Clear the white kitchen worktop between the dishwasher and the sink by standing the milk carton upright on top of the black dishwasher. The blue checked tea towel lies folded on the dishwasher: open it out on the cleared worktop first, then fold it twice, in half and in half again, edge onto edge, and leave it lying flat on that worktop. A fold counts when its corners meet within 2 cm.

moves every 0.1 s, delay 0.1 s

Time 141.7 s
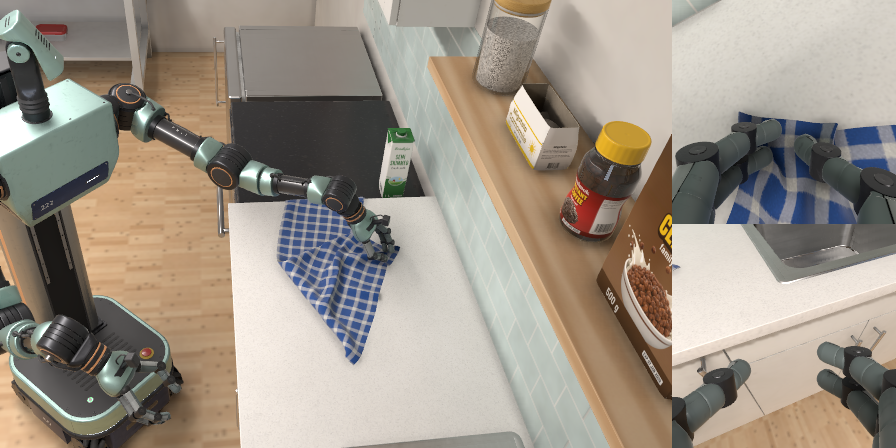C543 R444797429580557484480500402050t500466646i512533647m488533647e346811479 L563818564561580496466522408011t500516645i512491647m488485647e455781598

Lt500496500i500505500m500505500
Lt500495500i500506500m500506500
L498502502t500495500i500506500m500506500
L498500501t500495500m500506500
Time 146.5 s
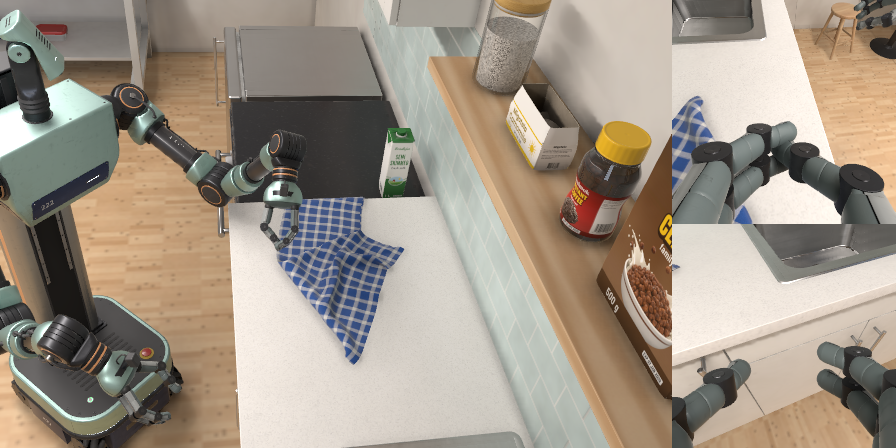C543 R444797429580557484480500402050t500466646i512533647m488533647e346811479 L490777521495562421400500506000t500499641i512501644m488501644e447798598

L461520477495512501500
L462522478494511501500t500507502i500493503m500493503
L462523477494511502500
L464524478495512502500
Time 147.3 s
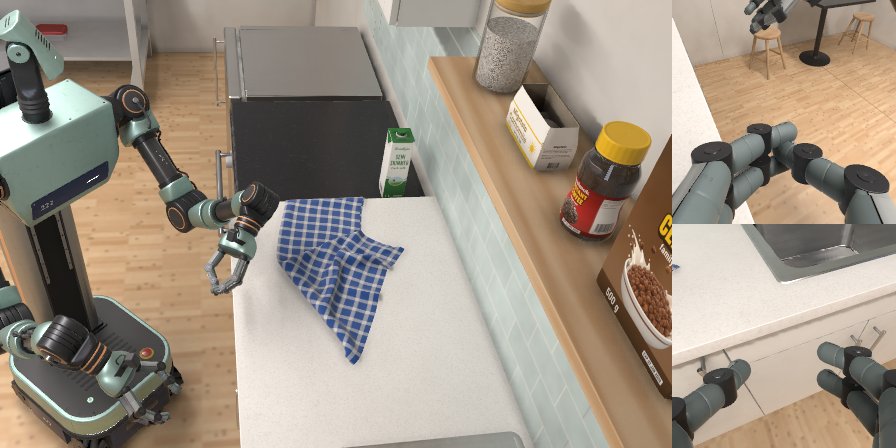C543 R444797429580557484480500402050t500466646i512533647m488533647e346811479 L457796501462548421410500543000t500501640i512502644m488501643e427813586

L477527485495517503500
L480525487496517503500
L484523489497515502500
L487521492498513501500
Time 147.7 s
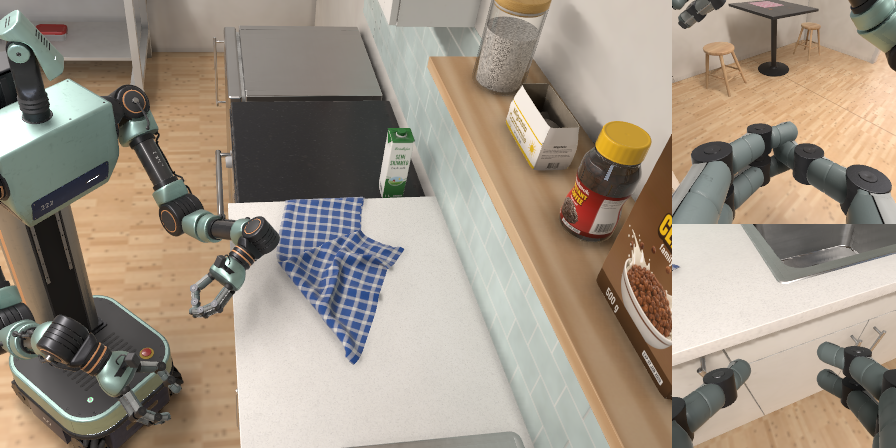C543 R444797429580557484480500402050t500466646i512533647m488533647e346811479 L446808494440540431424500565000t500501640i512502644m488501644e424813582

L490517494499510500500
L494513496500507500500
L496509499500504500500
L498504500500502500500
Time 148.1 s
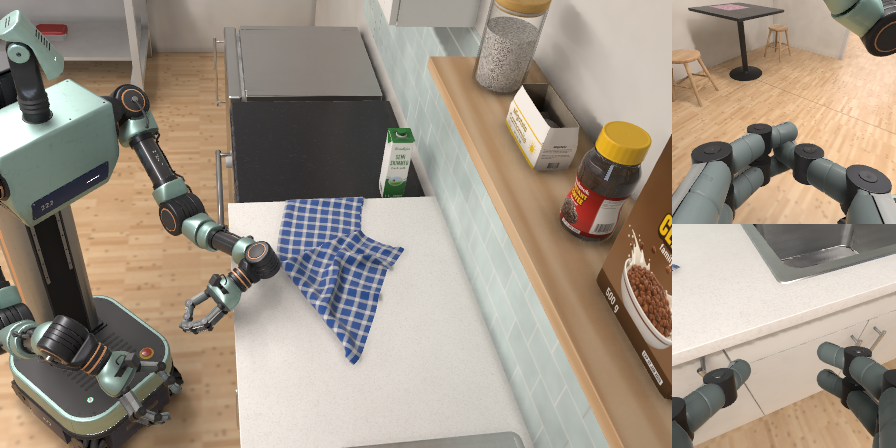C543 R444797429580557484480500402050t500466646i512533647m488533647e346811479 L442817491429538441436500577000t500501640i512502644m488501644e425808579

L499501501
hold
hold
hold
hold
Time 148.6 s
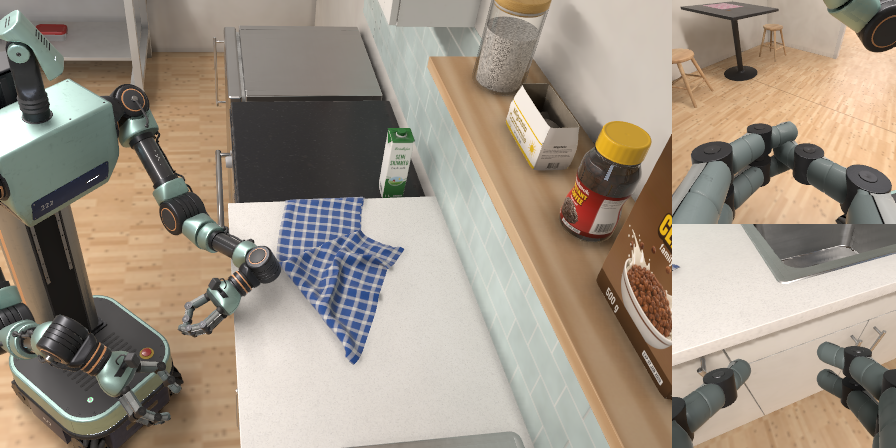C543 R444797429580557484480500402050t500466646i512533647m488533647e346811479 L441818490428538442437500578000t500501640i512502644m488501644e425807578

hold
L500499501
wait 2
L505494503500498498500
L510487504500495495500t500509502i500489504m500489504
L518479506500491492500t500519504i500480505m500480505
L525472508501487489500t500533504i500467505m500467505
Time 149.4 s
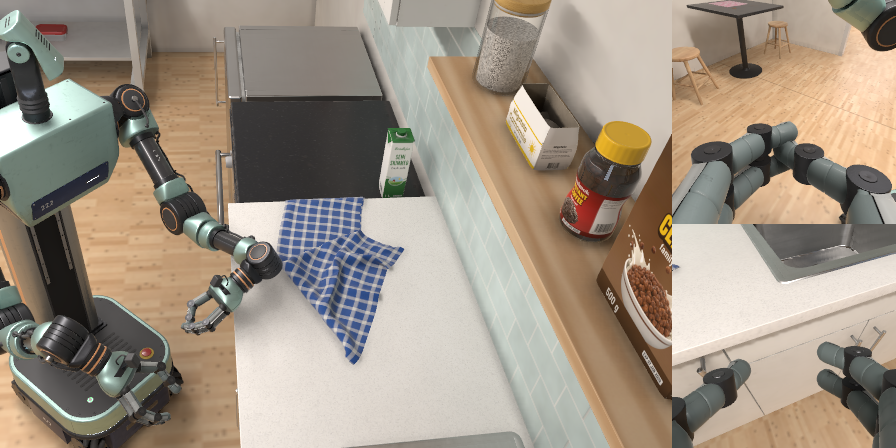C543 R444797429580557484480500402050t500466646i512533647m488533647e346811479 L444816491431540439435502576000t500501640i512502644m488502643e426808579

L534469511502483488500t500536504i500463504m500462504
L541471513504480489500t500535501i500465501m500464501
L546478516507477492500t500522500i500476499m500476499
L550485518509475495500t500512500i500487498
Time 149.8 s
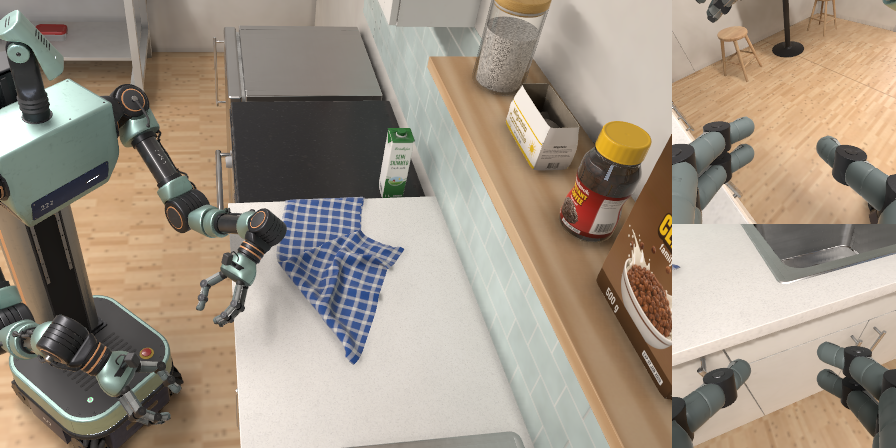C543 R444797429580557484480500402050t500466646i512533647m488533647e346811479 L459804495456553427419512558057t500538644i512464649m488464649e429808582

L551492520509474498500m500496498
L553496523510473500500t500500501i500499499m500500499
L554499526510472501500i500500499
L553499527509472502500t500499501i500501500m500501500
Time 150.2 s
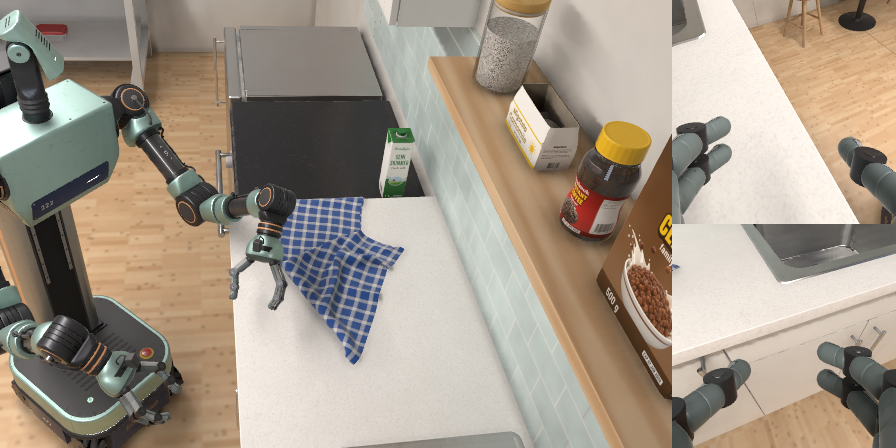C543 R444797429580557484480500402050t500466646i512533647m488533647e346811479 L483800503488565425403509524081t500550644i512452648m488452647e436805587

L551500528509473504500i500501500
L551500528509473505500t500499500
L551501530509473506500t500499500
L548501531509474508500t500499500i500501499m500501499
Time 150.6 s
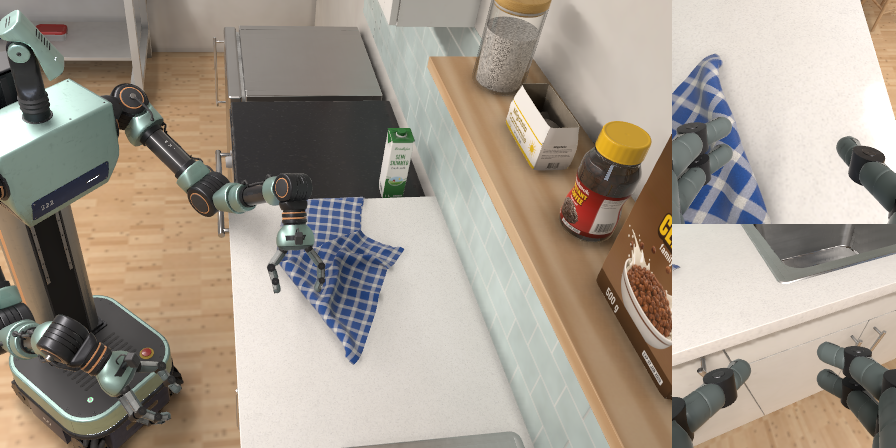C543 R444797429580557484480500402050t500466646i512533647m488533647e346811479 L508801515514575435402503483080t500549645i512453647m488452647e443798591

L546500534509474509500t500498500m500502499
L544501536508474508500
L540501540507473506500
L536501544507474504500
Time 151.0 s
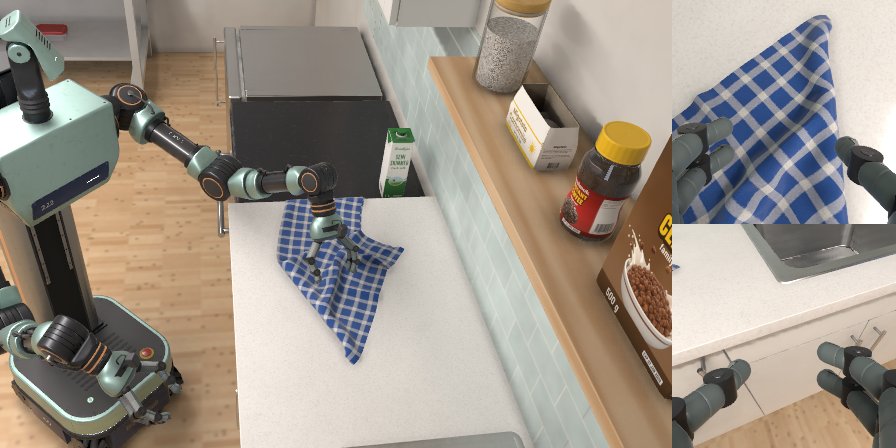C543 R444797429580557484480500402050t500466646i512533647m488533647e346811479 L530802530525585454416495445076t500547645i512454647m488454646e451784593

L534500548506474501500
L531500549505474499500
L526501545505477497500
L520500537504481496500
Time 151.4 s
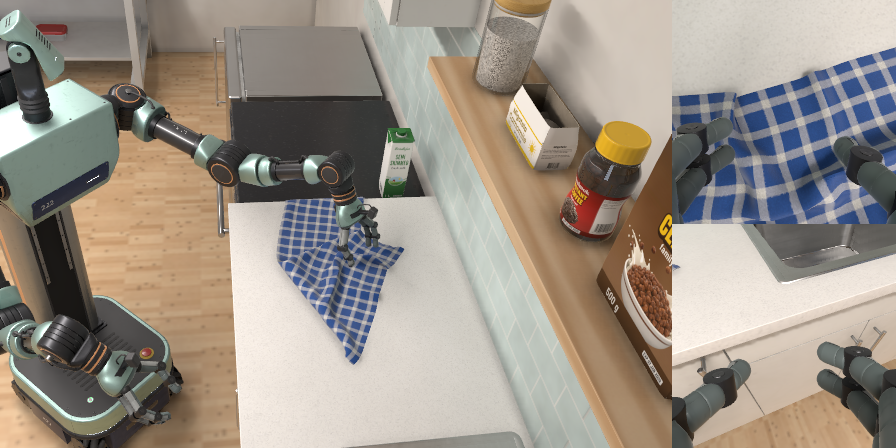C543 R444797429580557484480500402050t500466646i512533647m488533647e346811479 L546803551537589474445499417076t500547645i512454646m488454646e456776597

L513500527502486497500
L508499518502492498500
L503499509501496499500
hold
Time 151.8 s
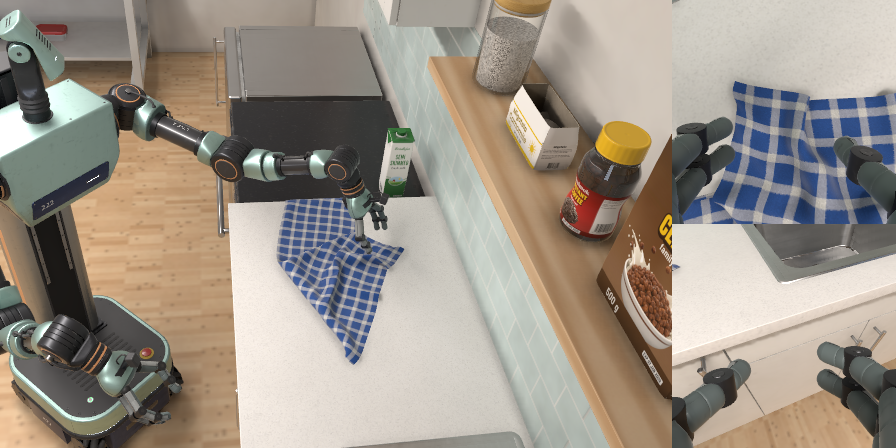C543 R444797429580557484480500402050t500466646i512533647m488533647e346811479 L554803563544589487464504407076t500547645i512454646m488454646e457775600

hold
L498499500
hold
L499500500i500501500
L499503500
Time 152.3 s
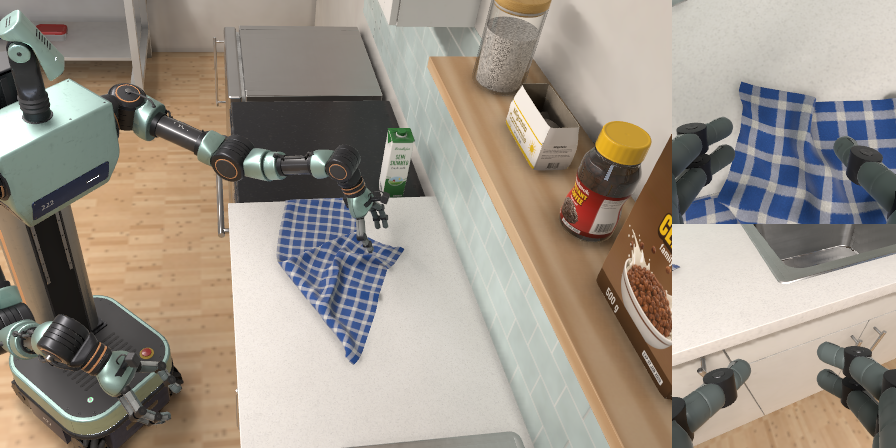C543 R444797429580557484480500402050t500466646i512533647m488533647e346811479 L554803564545589487465504406076t500547645i512454646m488454646e457775600

L500507499500502499500t500499500i500502500m500502500
L502512497500503499500t500495500i500505500m500505500
L503516497500503499500t500499500i500501500m500501500
L503518496500503499500m500499500
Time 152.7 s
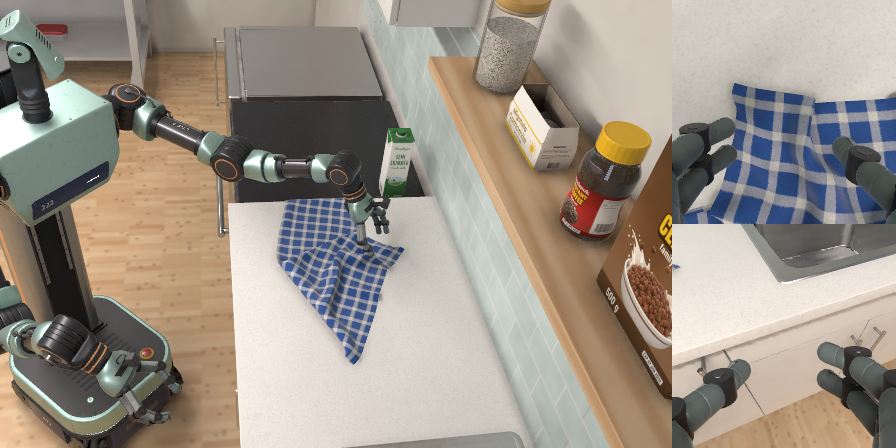C543 R444797429580557484480500402050t500466646i512533647m488533647e346811479 L555808563545588486462505408071t500545645i512456646m488457646e457776600

L502519496500503499500i500498500
L502516497
L501513499499501499500
L499509500
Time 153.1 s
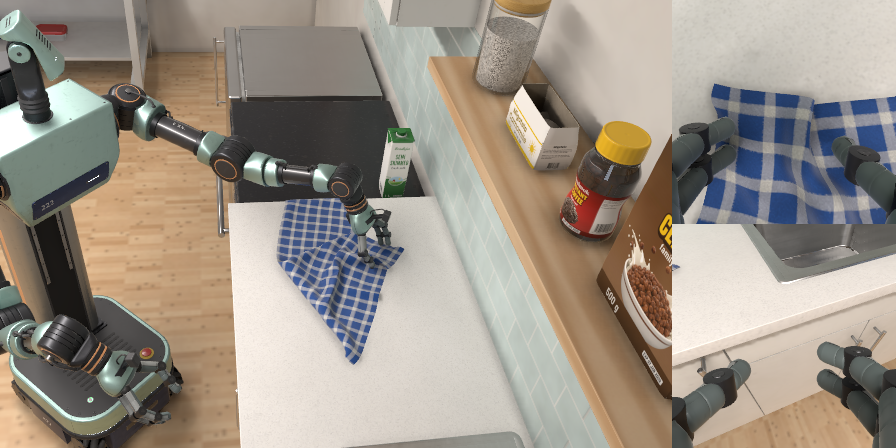C543 R444797429580557484480500402050t500466646i512533647m488533647e346811479 L557816561545588485459505409073t500546645i512455646m488455646e457775599

L498505502500500500500
L498503501
Lt500495500i500505500m500505500
hold
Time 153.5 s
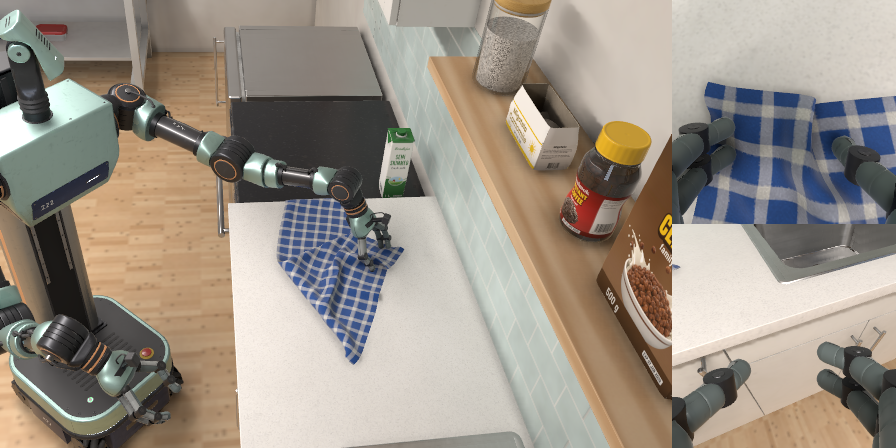C543 R443797429580557484480500402050t500466646i512533647m488533647e346811479 L557818561546587484459505409073t500545645i512455646m488455646e457776600

L498502501500500500500t500495500i500505500
Lt500495500i500505500
L497501501501500500500t500495500i500505500m500505500
Lt500495500i500505500
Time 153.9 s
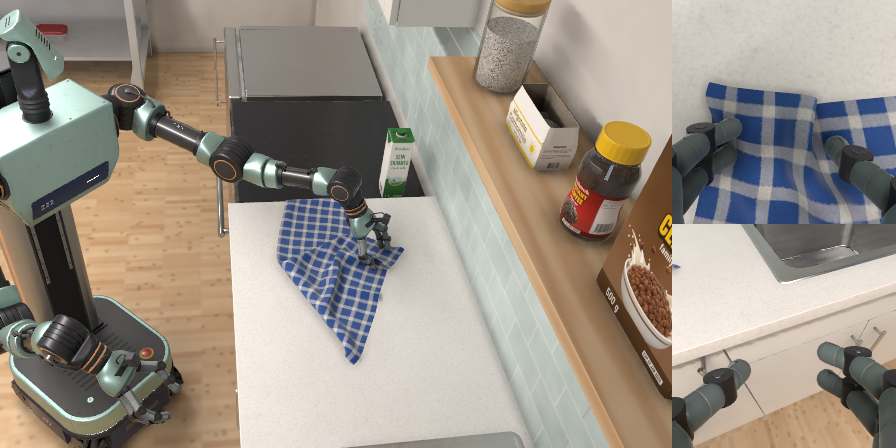C543 R444797429580557484480500402050t500466646i512533647m488533647e346811479 L558818561546587485459506409063t500539645i512461646m488457646e457776599

Lt500495500i500505500m500505500
Lt500495500i500505500m500505500
L498502502501500500500t500495500i500505500
Lt500495500i500505500
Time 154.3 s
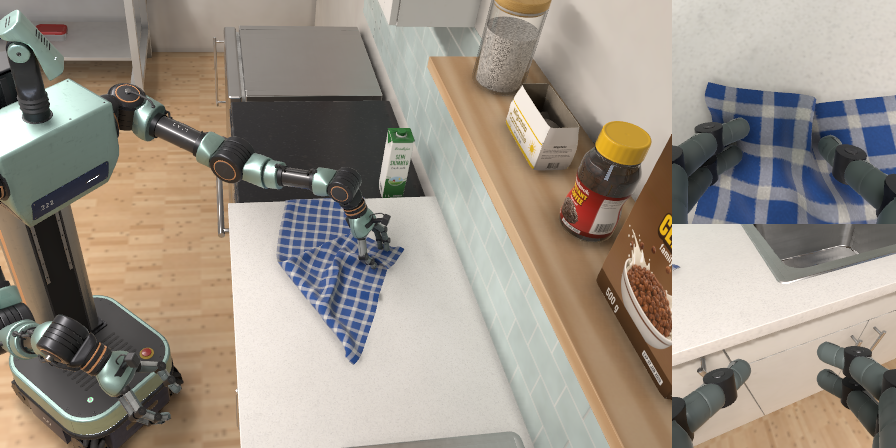C543 R444797429580557484480500402050t500466646i512533647m488533647e346811479 L557818561546587486459507409053t500534645i512467647m488461646e457776599

L497502501501500500500i500505500m500505500
Lt500495500i500505500m500505500
L498502502502500500500i500505500
L498502502502500499500t500495500i500505500m500504500
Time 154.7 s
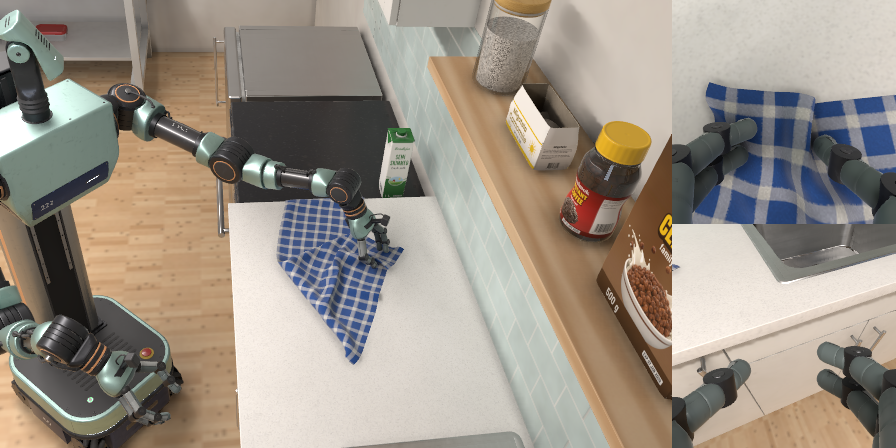C543 R444797429580557484480500402050t500466646i512533647m488533647e346811479 L557818560547587486459508409045t500531645i512472647m488466646e456776599

L498502502502500499500i500505500m500504500
L498502502502500500500t500495500i500505500m500504500
L498503502503500500500i500505500m500504500
L498503502503500499500t500495500i500505500m500504500
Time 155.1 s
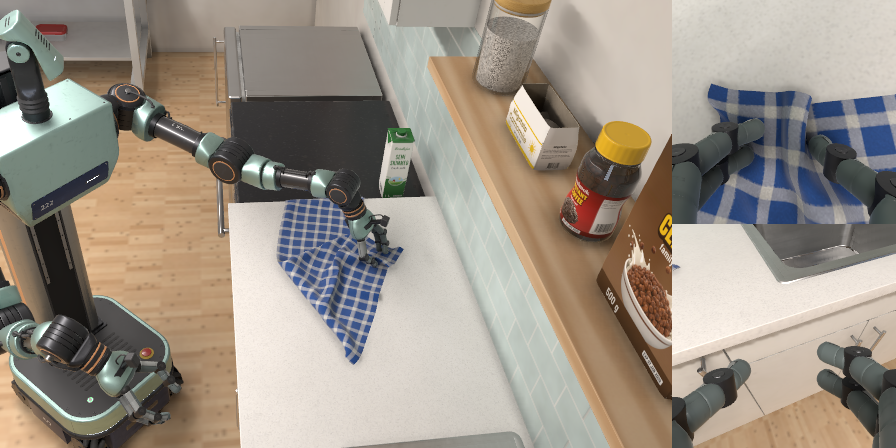C543 R444797429580557484480500402050t500466646i512533647m488533647e346811479 L557818560548587488459510410036t500527645i512478647m488470646e456776598

L498503502503500499500i500505500m500504500
L498503503503500499500t500496500i500505500m500504500
L498503503504500499500t500496500i500505500m500504500
L498503502504500499500t500496500i500505500m500504500
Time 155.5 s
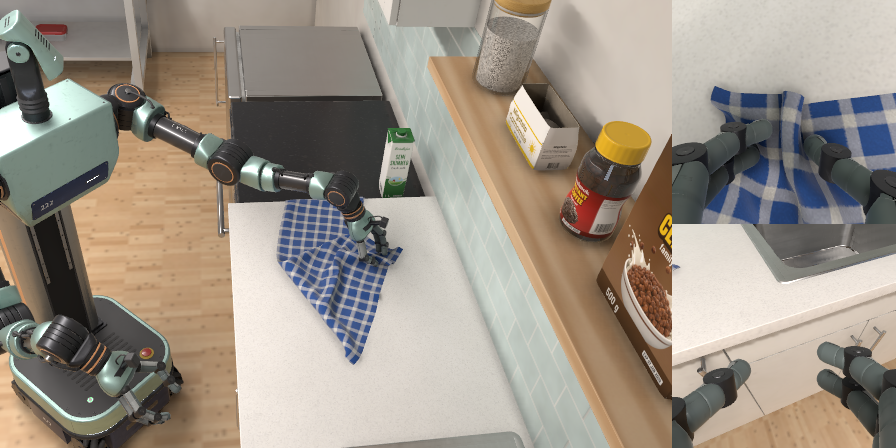C543 R444797429580557484480500402050t500466646i512533647m488533647e346811479 L557818560549586491459514410027t500523645i512484647m488474646e456777597

L498504502504499499500t500496500i500505500m500504500
L498504503t500496500i500505500m500504500
L498504504502500500500t500496500i500505500m500504500
Li500505500m500504501
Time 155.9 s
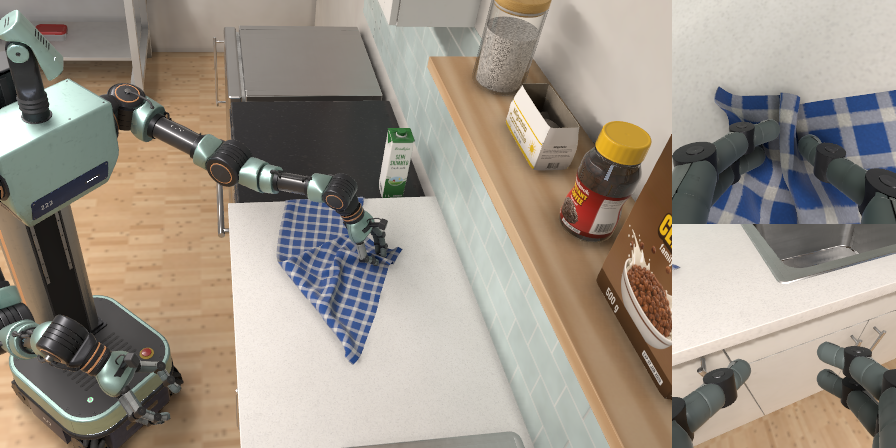C543 R443797429580557484480500402050t500466646i512533647m488533647e346811479 L557818560551586494459518410018t500519645i512489647m488479646e455776596

Lt500497501i500505500m500504501
Lt500497501i500505500m500505500
L498502503t500497501i500506500m500506500
L498501503t500495500i500506499m500506499
